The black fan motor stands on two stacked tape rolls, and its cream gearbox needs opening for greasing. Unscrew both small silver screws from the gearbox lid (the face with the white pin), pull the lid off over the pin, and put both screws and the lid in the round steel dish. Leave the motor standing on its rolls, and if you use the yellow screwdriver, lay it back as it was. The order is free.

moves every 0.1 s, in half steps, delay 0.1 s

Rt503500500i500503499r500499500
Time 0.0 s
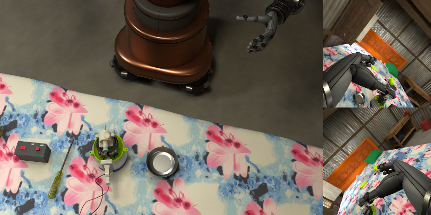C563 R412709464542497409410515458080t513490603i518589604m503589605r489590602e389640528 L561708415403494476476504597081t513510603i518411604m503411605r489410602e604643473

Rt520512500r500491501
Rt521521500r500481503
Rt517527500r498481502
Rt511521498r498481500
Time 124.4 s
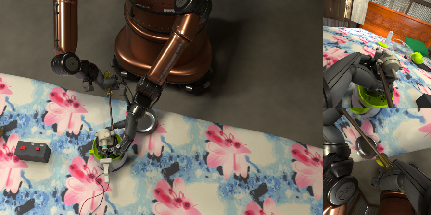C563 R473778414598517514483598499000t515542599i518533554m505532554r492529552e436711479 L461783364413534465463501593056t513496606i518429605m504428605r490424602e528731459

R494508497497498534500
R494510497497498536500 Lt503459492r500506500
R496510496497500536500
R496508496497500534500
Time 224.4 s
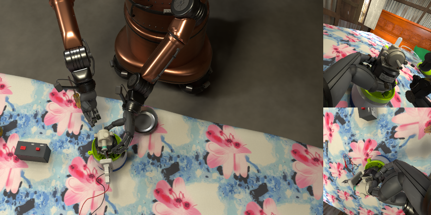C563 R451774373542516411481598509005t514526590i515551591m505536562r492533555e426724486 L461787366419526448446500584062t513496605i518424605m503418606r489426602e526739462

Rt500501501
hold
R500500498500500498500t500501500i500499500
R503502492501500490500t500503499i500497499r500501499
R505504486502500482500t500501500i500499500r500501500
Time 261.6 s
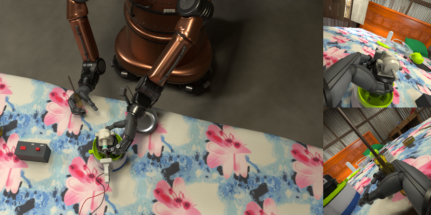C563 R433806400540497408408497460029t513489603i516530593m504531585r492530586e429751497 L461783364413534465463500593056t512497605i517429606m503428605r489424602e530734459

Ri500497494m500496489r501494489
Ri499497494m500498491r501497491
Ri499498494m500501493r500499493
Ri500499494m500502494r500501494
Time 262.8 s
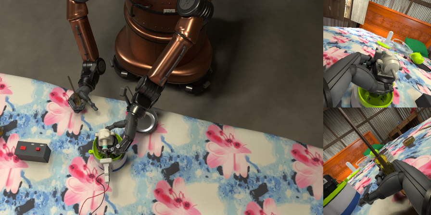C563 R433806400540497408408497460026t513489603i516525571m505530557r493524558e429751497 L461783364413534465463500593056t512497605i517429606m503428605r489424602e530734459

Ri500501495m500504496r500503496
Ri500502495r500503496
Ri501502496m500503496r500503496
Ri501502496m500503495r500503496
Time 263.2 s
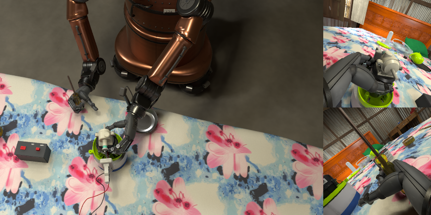C563 R433806400540497408408497460027t513489603i516527565m505532556r492527554e429751497 L461783364413534465463500593056t512497605i517429606m503428605r489424602e530734459

Ri501502496r500503496
Ri500503496m500503494r500503496
Ri500503496
Ri500503496r500503496
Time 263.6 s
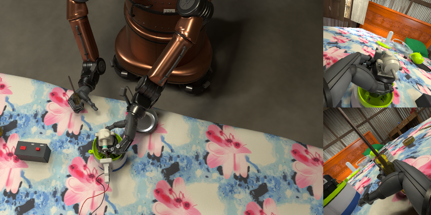C563 R433806400540497408408497460029t513489603i517529560m505533555r492528553e429751497 L461783364413534465463500593056t512497605i517429606m503428605r489424602e530734459

hold
hold
Rt500517501i501503497m500503498
Rt501527502m500504498r499503496
Rt502538502i501503497
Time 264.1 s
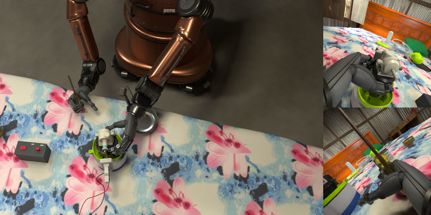C563 R433806400540497408408497460027t513492604i517532556m505532555r492528552e429751497 L461783364413534465463500593056t512497605i517429606m503428605r489424602e530734459

Rt503532499i500503496m500504497
Rt503523498m500503496
Rt499517496i500502495m500503495
Rt495515495i500502495m500502494r500503496
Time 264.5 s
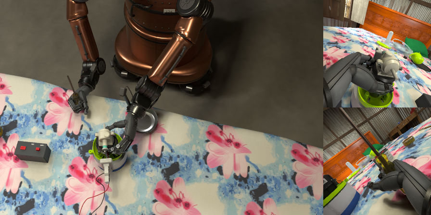C563 R433806400540497408408497460000t515530605i517534556m505534555r492528552e429751497 L461783364413534465463500593056t512497605i517429606m503428605r489424602e530734459

Rt493513494
Rt492509494i500502495m500502494
hold
hold
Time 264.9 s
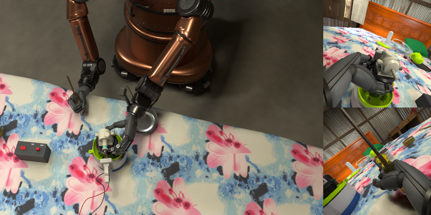C563 R433806400540497408408497460000t508542600i517534555m505533554r492529552e429751497 L461783364413534465463500593056t512497605i517429606m503428605r489424602e530734459

hold
R500478500
R500454502502500498500
R503440508508498497500
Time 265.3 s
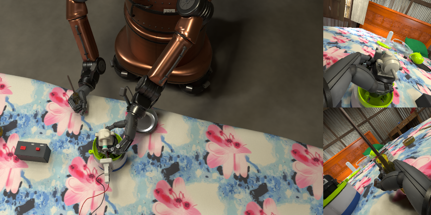C563 R433804400540497408408497460000t506543599i517534555m504533554r492529552e428749497 L461783364413534465463500593056t512497605i517429606m503428605r489424602e530734459

R505436516514496497500
R510432525526492496500
R513430535537490493500
R518436543545488490500
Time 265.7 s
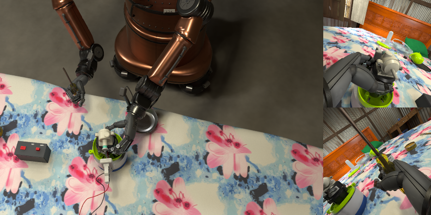C563 R434791403542507410409505458000t506542599i517534555m504533554r492529552e413731497 L461783364413534465463500593056t512497605i517429606m503428605r489424602e530734459

R520448544549486488500
R520460540549484486500
R521468536549484486500
R523474534549484484500
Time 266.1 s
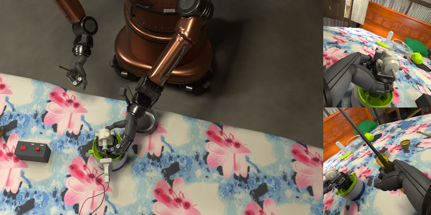C563 R438780413552533421415528455000t506542599i517534555m504533554r492529552e405703501 L461783364413534465463500593056t512497605i517429606m503428605r489424602e530734459

R523478530549482482500
R522484524548482480500
R526488518546482478500
R527492512544482478500
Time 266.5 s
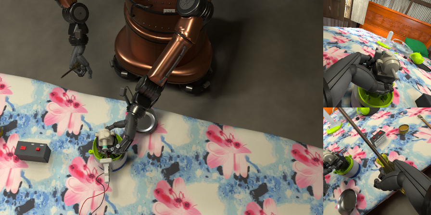C563 R443777421566550444426555461000t506542599i517534555m504533554r492529552e410682501 L460783364413534465463500593056t512497605i517429606m503428605r489424602e530734459

R527496508544480476500
R528498503542480474500
R528504499540478472500
R530510495540478470500
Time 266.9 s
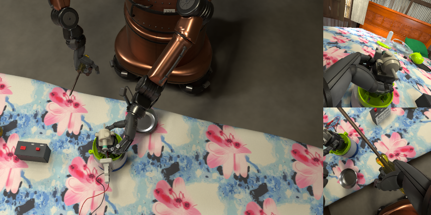C563 R449776423582550471443578474000t506542599i517534555m504533554r492528552e422675494 L461783364413534465463500593056t512497605i517429606m503428605r489424602e530734459

R531512491538478471500 Li499519497m501510499r502505500
R529512485532478473500
R524510482524482478500
R516506478517488484500
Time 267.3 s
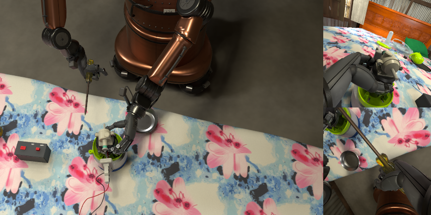C563 R456778422594535498465593490000t506542599i517534555m504533554r492528551e428688485 L461783364413534465463500593056t512497605i517429605m504428605r490424602e530734459

R510502479509492491500
R505502488
hold
hold
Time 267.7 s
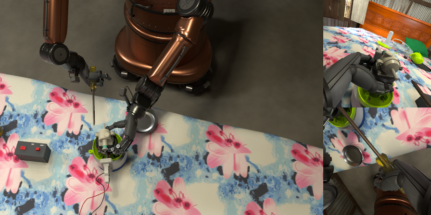C563 R459779418596528507473596496000t506542599i517534555m504533554r492528551e432699481 L461783364413534465463500593056t512497605i517429605m504428606r490424602e530734459

hold
R503496492500498496500
R507494485499498494500
R507496485501498494500
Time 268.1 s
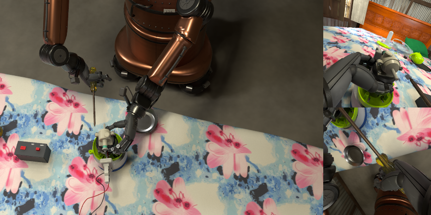C563 R460779417596526508475597496000t506542599i517534555m504533554r492528551e432701480 L461783364413534465463500593056t512497605i517429605m504428606r490424602e530734459

R505496486501498494500
R503500488500498496500
R501500492
Lt503466495r500505500
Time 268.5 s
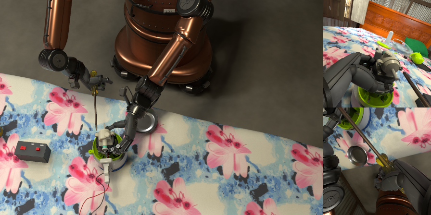C563 R461778414597522509478597496000t506542599i517534555m504533554r492528551e435708479 L461783364413534465463500593056t512497605i517429605m504428606r490424602e530734459

hold
R500498500
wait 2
R502498496
R501498492
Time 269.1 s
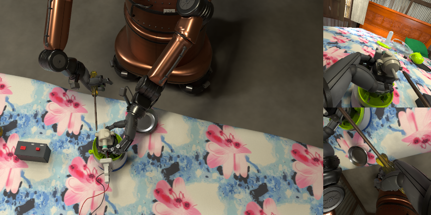C563 R461778413597522509478598496000t506542599i517534555m504533554r492528551e435709479 L461783364413534465463500593056t513497605i517429605m504428606r490424602e530734459

R501498492
R501500492
R501498494
hold
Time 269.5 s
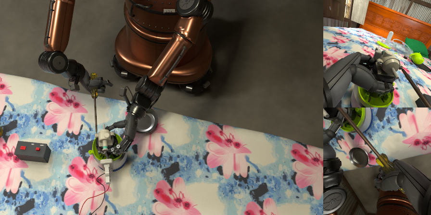C563 R461778411597522509478597496000t506542599i517534555m504533554r492528551e437712479 L461783364413534464462501593056t514496605i517428605m504428606r489424602e530734459

R502498502
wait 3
R502498500
hold
R504498500 Lt500467494m500511498
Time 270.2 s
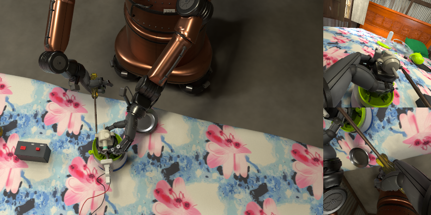C563 R461778411597522509478597495000t506542599i517534555m504533554r492528551e437712479 L461783364413534464462501593056t514496605i517428605m504428606r489424602e530734459

hold
R504498500
hold
Lt499467494i500521497
R502498500
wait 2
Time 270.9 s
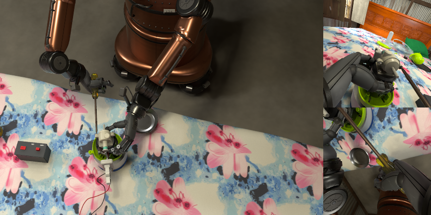C563 R461778411597522508478597495000t506542599i517534555m504533554r492528551e437712479 L461783364413534464462500593056t514496605i517428605m503428606r489424602e530734459

R501498508 Lt498467494
R503498514
R503498510
hold
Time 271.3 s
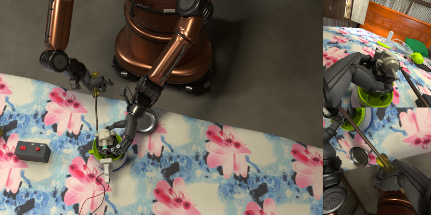C563 R462778413597522509478597495000t506542599i517534555m504533554r492528551e436709479 L461783364413534465462500593056t512496605i517428605m503428606r489423602e530734459

hold
R498500504
R496500504
hold
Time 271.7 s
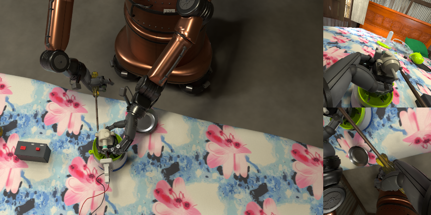C563 R462778413597522509478598496000t506542599i517534555m504533554r492528551e436709479 L461783364413534465463500593056t512497605i517428605m503428606r489423602e530734459

R498498502
hold
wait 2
R498498500
hold
